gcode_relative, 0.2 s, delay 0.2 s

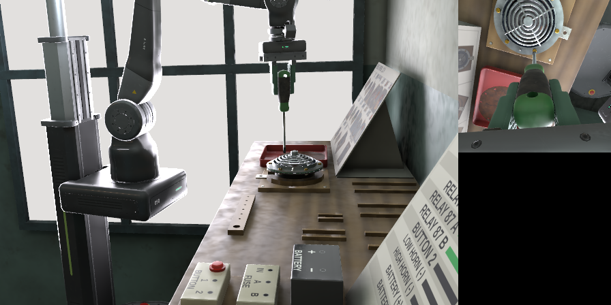R 523 -2 230, 0 0 -100, -83 -56 0, 31. Base. Camera 893 -1253 378, -38 90 -23, 92 38 -4

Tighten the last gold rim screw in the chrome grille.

G91 G1 X0.3 Y-0.7 Z1.5 A0.2 B-0.1 C24.0 S21.5
